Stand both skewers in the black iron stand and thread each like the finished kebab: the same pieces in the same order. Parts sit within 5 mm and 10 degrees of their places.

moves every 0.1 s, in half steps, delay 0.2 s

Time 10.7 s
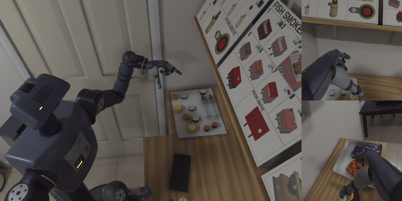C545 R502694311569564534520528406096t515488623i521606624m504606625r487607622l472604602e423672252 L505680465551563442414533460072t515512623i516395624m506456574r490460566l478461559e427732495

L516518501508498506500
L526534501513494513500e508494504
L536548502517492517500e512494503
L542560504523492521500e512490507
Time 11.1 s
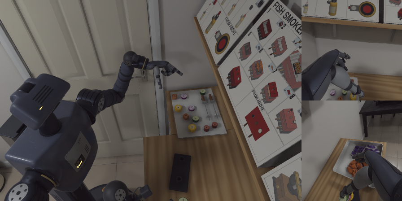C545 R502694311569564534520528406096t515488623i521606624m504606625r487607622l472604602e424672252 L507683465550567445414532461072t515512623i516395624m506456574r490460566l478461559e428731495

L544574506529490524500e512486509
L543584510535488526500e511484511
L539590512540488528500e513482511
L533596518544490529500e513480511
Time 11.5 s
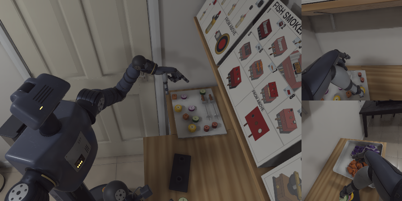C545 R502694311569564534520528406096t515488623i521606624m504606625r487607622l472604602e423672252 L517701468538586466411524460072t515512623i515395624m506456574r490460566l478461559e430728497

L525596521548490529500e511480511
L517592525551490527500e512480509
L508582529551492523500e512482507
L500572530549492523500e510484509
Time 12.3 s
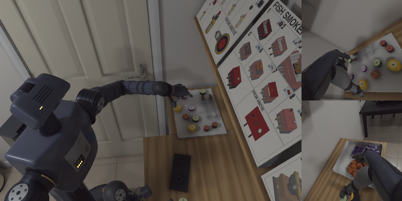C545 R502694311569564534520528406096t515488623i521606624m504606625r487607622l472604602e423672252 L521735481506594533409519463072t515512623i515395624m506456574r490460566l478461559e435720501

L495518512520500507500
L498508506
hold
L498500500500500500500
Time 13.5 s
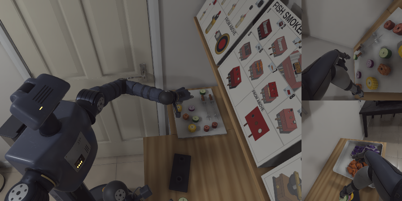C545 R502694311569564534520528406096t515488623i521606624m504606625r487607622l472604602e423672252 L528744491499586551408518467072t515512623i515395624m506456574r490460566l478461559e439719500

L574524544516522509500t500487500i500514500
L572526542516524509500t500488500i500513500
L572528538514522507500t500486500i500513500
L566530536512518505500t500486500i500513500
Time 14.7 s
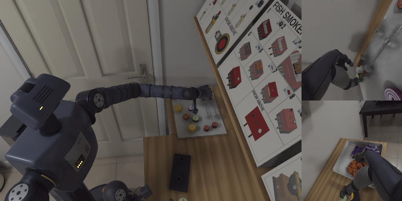C545 R502694311569564534520528406096t515488623i521606624m504606625r487607622l472604602e423672252 L558755509504576565401512492021t515478624i516429625m506456574r490460566l478461559e453720492

L496530508t499506502i499493502m500500501r500500501l500500501
L497538510
L500542506t499508502m500500502
L500538504
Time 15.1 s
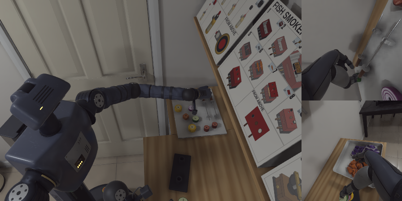C545 R502694311569564534520528406096t515488623i521606624m504606625r487607622l472604602e423672252 L558760511505576565401512493011t515472623i516434624m506457573r490460565l479461559e453721492

L500526502t500494500i499504500
L500514500t500493500i499505500
L500506500t500493500i500506500
L500502500t500495500i501506500
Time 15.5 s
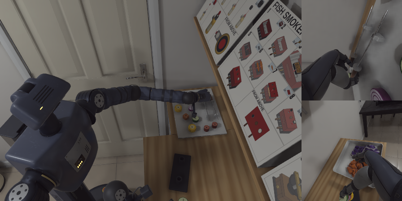C545 R502694311569564534520528406096t515488623i521606624m504606625r487607622l472604602e423672252 L558767511505576565401512493015t515474625i515431626m506457574r490460566l479461560e453724490

Lt500495500i501506500
Lt500495500i500506500
Lt500495500i500501500
Lt500499499i500503499
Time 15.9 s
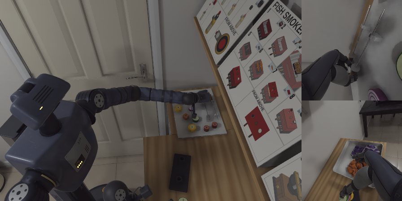C545 R502694311569564534520528406096t515488623i521606624m504606625r487607622l472604602e423672252 L558767511505576565401512493005t515467625i516437626m506457574r490460566l479461560e453724490

Lt501493497i502509497m500500499r500500499l500500499
Lt501487496i502516495m500500497r500500497l500500497
Lt502483494i503520493l501500497
Lm500500497r500500497
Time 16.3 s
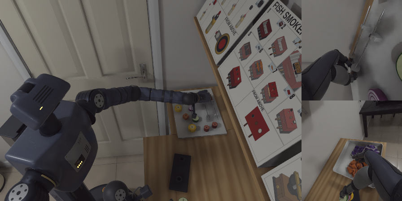C545 R502694311569564534520528406096t515488623i521606624m504606625r487607622l472604602e423672252 L558767511505576565401512493003t515465624i516439626m506456574r490460566l479461559e453724490

Lm500500497r500500497l501499498
Lm500500497l500500498
L498496500m500500497r500500497l500500498
L498482500m500500497r500500497l500500498
L496466496
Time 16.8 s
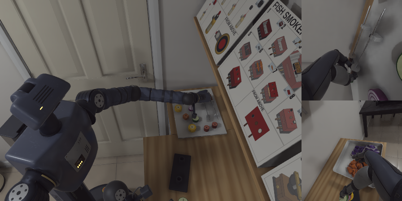C545 R502694311569564534520528406096t515488623i521606624m504606625r487607622l472604602e423672252 L558767511505576565401512493002t515465624i515440626m506456569r490460561l479460555e453724490

L493462476494500498500m500500497r500499497l500499498
L488464455490498497500
L484460433484498499500m500500497l500499498e496492508
L483456415478498497500r499499499
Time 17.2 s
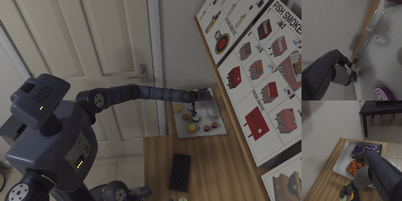C545 R502694311569564534520528406096t515488623i521606624m504606625r487607622l472604602e424672252 L557760506506578562401513492002t515465624i516440626m507456566r491459558l479460552e451722492

L479458409472498496500
L477462407470498496500m500499499r499499499l500499499
L475464406468496496500
L473468404464496496500
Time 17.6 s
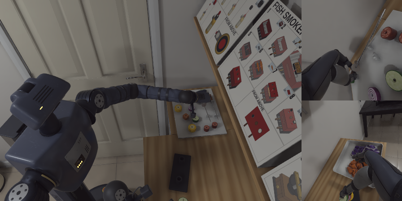C545 R502694311569564534520528406096t515488623i521606624m504606625r487607622l472604602e424672252 L553752489507587548402514489002t515465624i516440626m507456564r490458557l478459551e451722492

L471470406464498494500
L469472410464498494500
L471474410462496496500
L473478410462496496500e503526474
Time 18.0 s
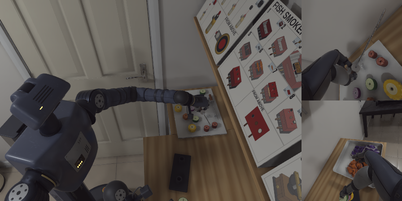C545 R502694311569564534520528406096t515488623i521606624m504606625r487607622l472604602e423672252 L547746468510596525402515484003t515465624i516440626m507455563r490458556l478458551e450727488

L473482410464496496500
L471484410464498496500
L469488410462498494500
L467492412464496494500
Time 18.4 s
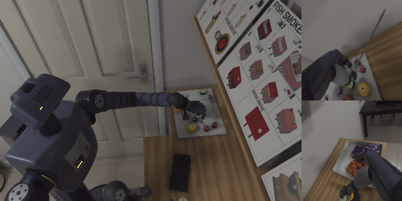C545 R502694311569564534520528406096t515488623i521606624m504606625r487607622l472604602e423672252 L541741447514599498404513477003t515465624i516440626m507455563r490458556l478458551e450734482

L465496414464496496500
L463498414464498496500
L461506412464498494500
L459512410464498494500
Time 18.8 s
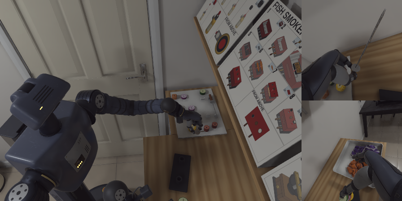C545 R502694311569564534520528406096t515488623i521606624m504606625r487607622l472604602e424672252 L534739427518594472405510471003t515465624i516440626m507455563r490458556l478458551e447743472

L455514411464498494500
L453516415466496494500e443540451
L449522415468496496500e435536452
L447528417470498496500
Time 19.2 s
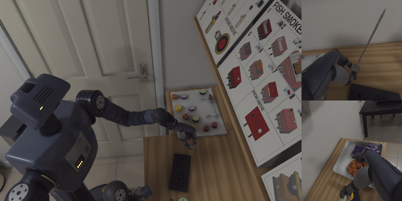C545 R502694311569564534520528406096t515488623i521606624m504606625r487607622l472604602e424672252 L524741406523582448406506467003t515465624i516440626m507455563r490458556l478458551e436753461

L446532419474498495500
L450536425478498495500
L461530444484500497500e447508483
L474524464490500499500e475498511
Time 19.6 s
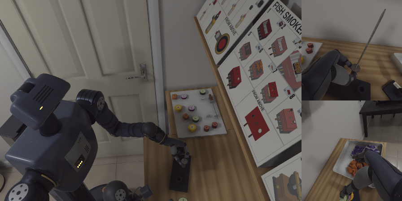C545 R502694311569564534520528406096t515488623i521606624m504606625r487607622l472604602e424672252 L513747388527569433407502464003t515465624i516440626m507455563r490458556l478458551e419759449

L489514485e491498514
L496506498
hold
hold
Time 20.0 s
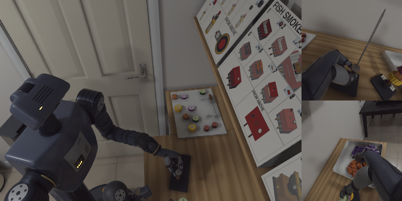C545 R502694311569564534520528406096t515488623i521606624m504606625r487607622l472604602e423672252 L508751381528564429407500464003t515465624i516440626m507455563r490458556l478458551e415759451

hold
L504504502
L506508504
L504508502
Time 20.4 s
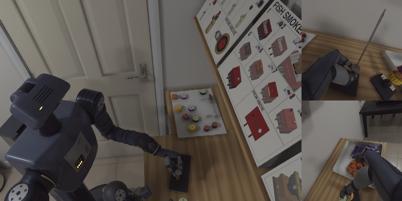C545 R502694311569564534520528406096t515488623i521606624m504606625r487607622l472604602e423672252 L508752381528565429407500464003t515465624i516440626m507455563r490458556l478458551e415759451

L500506500
L498504500
L500506500
L500506500
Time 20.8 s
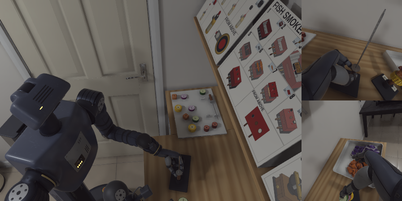C545 R502694311569564534520528406096t515488623i521606624m504606625r487607622l472604602e423672252 L509753381528565429407500464003t515465624i516440626m507455563r490458556l478458551e415759451

L500506500
L500508500
L498512500
L498512500
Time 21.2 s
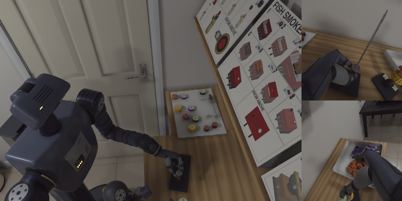C545 R502694311569564534520528406096t515488623i521606624m504606625r487607622l472604602e423672252 L509754381528564429407501464003t515465624i516440626m507455563r490458556l478458551e414759452

L500510500
L500510500
L500510500
L500510500
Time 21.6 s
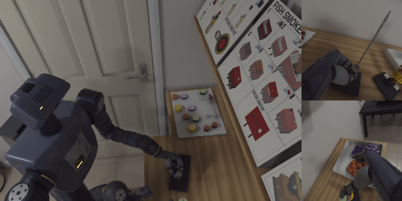C545 R502694311569564534520528406096t515488623i521606624m504606625r487607622l472604602e423672252 L509757381528565429407500464003t514465624i516440626m507455563r490458556l478458551e413759452

L498510500
L498510500
L500510500
L500510500
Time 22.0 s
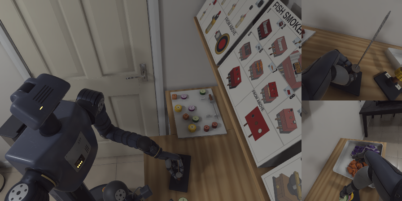C545 R502694311569564534520528406096t515488623i521606624m504606625r487607622l472604602e423672252 L509759381528564429407501464003t514465624i516440626m507455563r490458556l478458551e412759452

L498508500
L498506500
L500508500
L500500500500500500500
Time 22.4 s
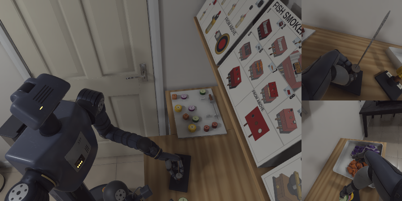C545 R502694311569564534520528406096t515488623i521606624m504606625r487607622l472604602e423672252 L509761381528564429407501464002t515465624i516440626m507455563r490458556l478458551e411759452

hold
hold
hold
hold
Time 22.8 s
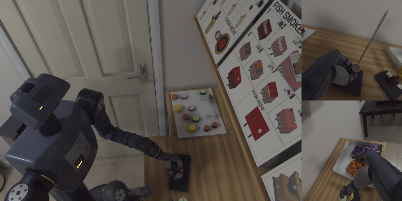C545 R502694311569564534520528406096t515488623i521606624m504606625r487607622l472604602e423672252 L509761381528564429407501464003t515465624i516440626m507455563r490458556l478458551e411759452

L500498500t502485495i503516494r500499500
L500496500t501493498i501507498
L498496502t500501500i500499500r500501500
L498496502t500502500i500498500r500501500
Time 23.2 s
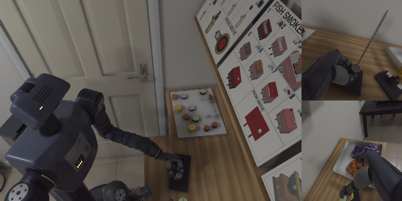C545 R502694311569564534520528406096t515488623i521606624m504606625r487607622l472604602e423672252 L509761381528564429407501464003t515465624i516440626m507455563r490458556l478458551e411759452

Lt500503500i499497500
Lt500504500i499497500
Lt500509500i499492500m500500502r500500503l500501501
Lt500510500i500491499m500502506r500501504l501502505
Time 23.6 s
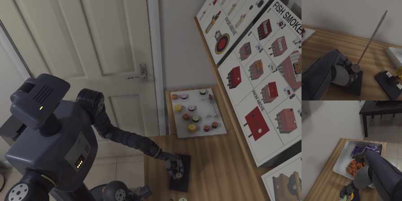C545 R502694311569564534520528406096t515488623i521606624m504606625r487607622l472604602e423672252 L509760382528564429407501464008t515469624i515436626m507455563r490459556l478458551e411759452

Lm500501505r500501507l500502504
Li500497500m500502505l500500504
L500498504m500500506r500500504l500501504
L501492520504500500500r500500502l501501504
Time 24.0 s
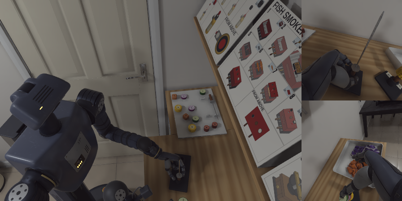C545 R502694311569564534520528406096t515488623i521606624m504606625r487607622l472604602e423672252 L509760382528564429407501464021t514478624i515428625m507456568r490460562l478460555e411759452

L502484542510502503500r500500502
L508478571516502505500r500500502
L519474591520504505500l500500501
L531474598526504505500e553462585
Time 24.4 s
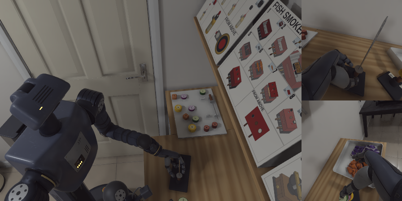C545 R502694311569564534520528406096t515488623i521606624m504606625r487607622l472604602e423672252 L510757391526569433406502465022t514479624i515427626m507457574r490460565l479461559e414757460

L539474596530504506500e562454582
L543476595532504508500
L543480593534506508500
L543482589534506508500
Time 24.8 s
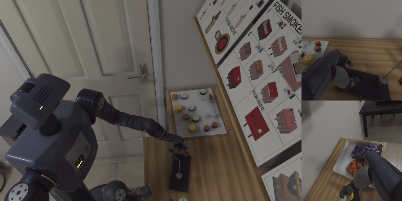C545 R502694311569564534520528406096t515488623i521606624m504606625r487607622l472604602e423672252 L516753410522581446405504468022t514479624i515427626m507457574r490460566l478461560e426747477

L545486587536504508500i500502500
L547490585536504508500t501495499i501506499r500500499l501500499
L550494581538506508500t501500500i500502500r500501500l501500500
L550496577538506508500t500499500r500500501
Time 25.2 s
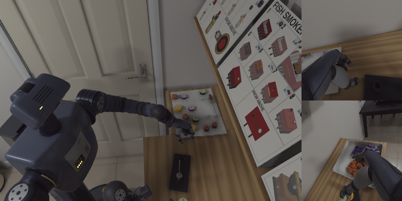C545 R502694311569564534520528406096t515488623i521606624m504606625r487607622l472604602e423672252 L526750430515594468404506473021t514478624i515428626m507457574r490460566l478461560e437736487

L550496577536504508500r500500501
L548496577536504508500i500499500
L548498579536506508500
L550500579536506508500
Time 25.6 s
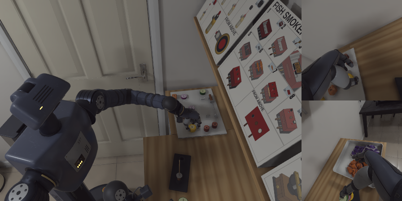C545 R502694311569564534520528406096t515488623i521606624m504606625r487607622l472604602e423672252 L536749448507600494402506479019t515477624i515430626m507457574r490460567l479461560e447726491

L554502581536506506500
L554502581536506506500
L553500583536504506500
L555504585536504506500
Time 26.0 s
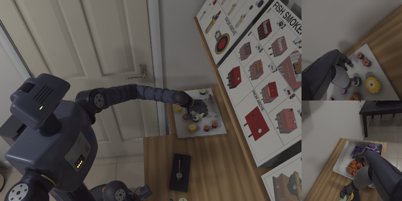C545 R502694311569564534520528406096t515488623i521606624m504606625r487607622l472604602e423672252 L547749467502598521401505485019t515477624i515429626m507456574r490460567l479461560e454720491

L557510587536506506500
L557512587534506506500
L555512585530504506500
L549514583526504503500
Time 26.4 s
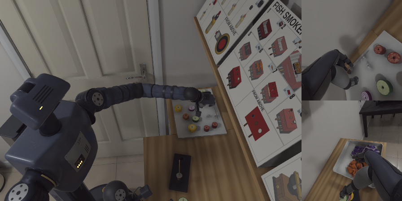C545 R502694311569564534520528406096t515488623i521606624m504606625r487607622l472604602e423672252 L559750488497589546401502490019t515477624i515429626m507456574r490460567l479461560e462717488

L542516578522504503500
L531516562516504501500
L520514539510504501500
L511508519506502498500
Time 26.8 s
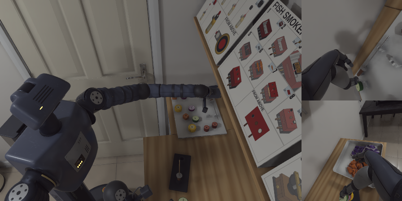C545 R502694311569564534520528406096t515488623i521606624m504606625r487607622l472604602e423672252 L569753506494579561400499492019t515477624i515429626m507456574r490460567l479461560e469714483

L504502504
hold
L498500500500500500500
L500504500
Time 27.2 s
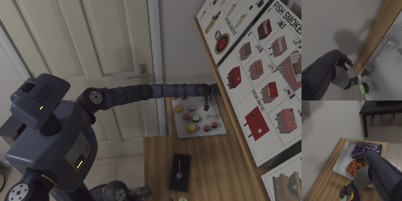C545 R502694311569564534520528406096t515488623i521606624m504606625r487607622l472604602e423672252 L571754510496577564400500493019t515477624i515429626m507456574r490460567l479461560e470714482

L498520502
L498536506
L498544508
L498544508
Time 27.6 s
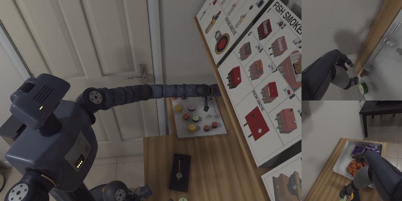C545 R502694311569564534520528406096t515488623i521606624m504606625r487607622l472604602e423672252 L571757510495577564400500493019t515477624i515429626m507456574r490460567l479461560e469715481

L498538506
L500528502t500497500i500505500
L500516498t500496500
L500506498t500496500i500506500
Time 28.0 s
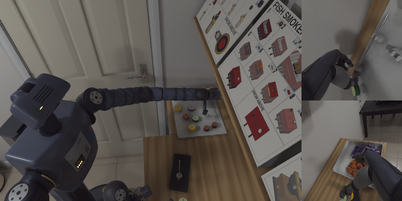C545 R502694311569564534520528406096t515488623i521606624m504606625r487607622l472604602e423672252 L571766512495577564400500493019t515477624i515429626m507456574r490460567l479461560e470718479

Lt500496500i500506500
Lt500497500i500506500
Lt500497500i500506500
Lt500497501i500502500
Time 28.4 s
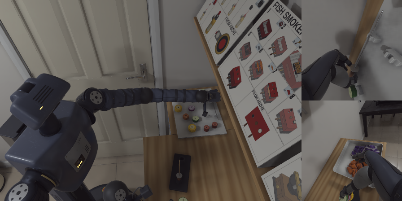C545 R502694311569564534520528406096t515488623i521606624m504606625r487607622l472604602e423672252 L571768512495577564400500493009t515471624i515437626m507456574r490460567l479461560e470718479

Lt500496500
Lt500496500
Lt500494500
hold
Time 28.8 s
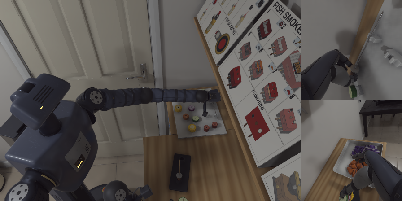C545 R502694311569564534520528406096t515488623i521606624m504606625r487607622l472604602e423672252 L571768512495577564400500493005t515468624i515438626m507456574r490460567l479461560e470718479

Lt500497499i501506498r500500499
Lt501492497i502513496m500500498r500500497l500499498
Lt501486494i503519493m500500497l500500497
Lt502484494i504519493m500500497r500500497
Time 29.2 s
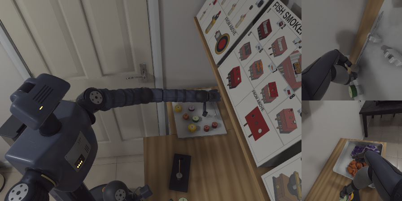C545 R502694311569564534520528406096t515488623i521606624m504606625r487607622l472604602e423672252 L571768512495577564400500493003t515466625i515439626m507456574r490460566l479461559e470718479

Li503519493m500500497r500500497l501500497
Lm500500497r500500497
L500496498m500500497r500500497l501499498
L498482498m500500497r500500497l500500498
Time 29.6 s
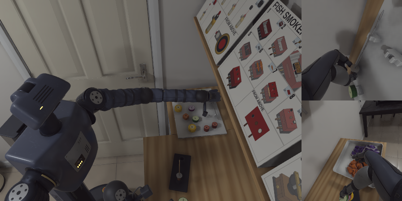C545 R502694311569564534520528406096t515488623i521606624m504606625r487607622l472604602e423672252 L571768512495577564400500493002t515465624i516440625m507456570r490460562l479461556e470718479

L496466496498500500500
L491458477494498498500t502483494i503517494m500500497r500499497l500500498
L489456453488498497500e487490521
L484452433478496495500m500500497l500499498
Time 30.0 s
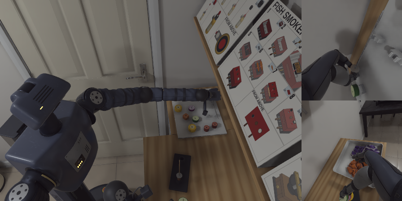C545 R502694311569564534520528406096t515488623i521606624m504606625r487607622l472604602e423672252 L570763511496577563400500493003t515466624i516441625m507456567r490460559l479461553e468717481

L478452419472494492500
L473452412468492492500m500499498r499499499l500499499
L469454412464492492500
L468458418462494492500
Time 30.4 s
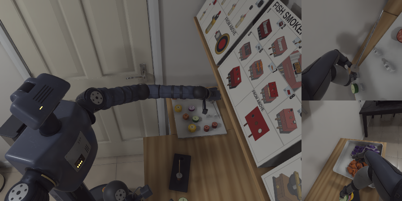C545 R502694311569564534520528406096t515488623i521606624m504606625r487607622l472604602e423672252 L567753495498587550401504489002t515466624i516441626m507456564r490459557l479460551e465717485

L468464422462494492500r500498499l500499500
L468466424462492492500
L466468426462492492500
L462472426462492492500
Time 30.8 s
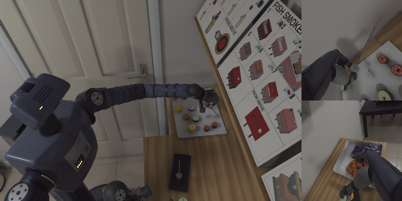C545 R502694311569564534520528406096t515488623i521606624m504606625r487607622l472604602e423672252 L560745476503597524402507483003t515466624i516441626m507455563r490458556l478459551e461719487

L460476426462492492500
L460480426462494492500e478522501
L462484426463494490500
L460490428464492490500
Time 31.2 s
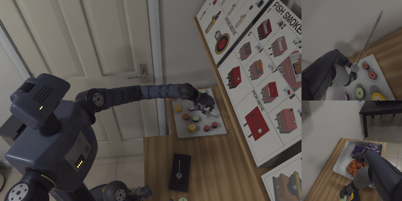C545 R502694311569564534520528406096t515488623i521606624m504606625r487607622l472604602e423672252 L552739459509600497403508475003t515466624i516441626m507455563r490457556l478458551e456723488

L456494427464492492500
L450498427462494492500
L444502425462494492500
L442510427464494492500
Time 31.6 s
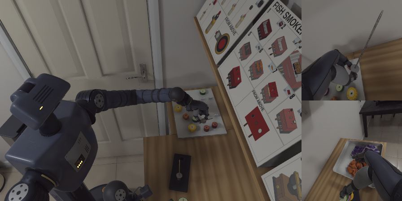C545 R502694311569564534520528406096t515488623i521606624m504606625r487607622l472604602e423672252 L543737442517594472406507468003t515466624i516441626m507455563r490457556l478458551e448732485

L440518427464494490500
L434526426464494490500
L430532428466494492500
L432540434470494492500
